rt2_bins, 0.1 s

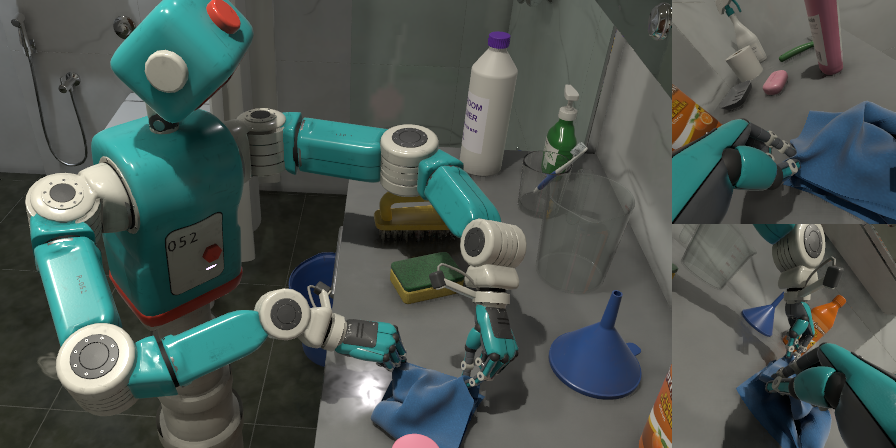R 401 98 40, 24 46 -86, 72 51 47, 0, tips 10 27 83, 11 35 83, 4 29 42, -7 28 37, -14 27 34. L 481 137 44, -12 -43 -90, -96 27 0, 0, tips 8 -26 81, 11 -36 82, 4 -30 42, -6 -28 37, -14 -28 34. Camera 789 -336 654, -62 53 -58, 65 76 1

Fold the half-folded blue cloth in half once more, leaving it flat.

0 128 129 126 128 128 128 255 128 128 128 128 128 128 128 128 128 128 128 128 128 128 128 128 129 126 128 128 127 255 128 128 128 128 128 128 128 128 128 128 128 128 128 128 128
